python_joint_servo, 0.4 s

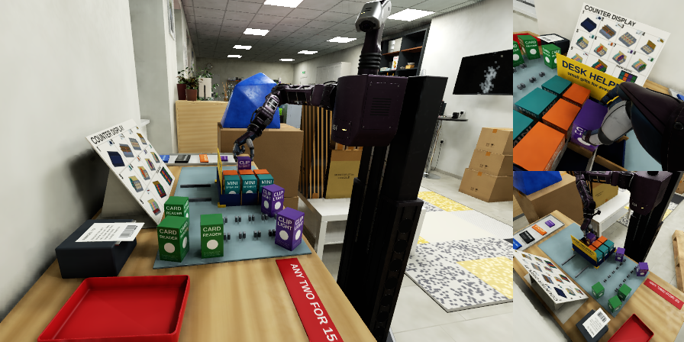R joints 98 70 -121 132 39 -40 95, 431 -157 133, -1 41 -91, 100 -1 -1, 31, tips 13 9 104, 13 67 105, 5 38 53, -9 36 47, -18 35 43. Torso joints 750. Base. Camera 583 772 386, -21 -93 -30, -98 21 4
arm.servo_j([1.718, 1.216, -2.119, 2.296, 0.676, -0.702, 1.660])
arm.gripper.move(0.031)
arm.move_thumb(0.013, 0.009, 0.104)
arm.move_index(0.013, 0.067, 0.105)
arm.move_middle(0.005, 0.038, 0.053)
arm.move_ring(-0.009, 0.036, 0.047)
arm.move_little(-0.018, 0.035, 0.043)
torso.move(0.750)
base.move(0.000, 0.000, 0.000)

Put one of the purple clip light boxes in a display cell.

arm.servo_j([1.677, 1.210, -2.115, 2.282, 0.628, -0.689, 1.684])
arm.gripper.move(0.016)
arm.move_thumb(0.014, 0.025, 0.103)
arm.move_index(0.014, 0.052, 0.103)
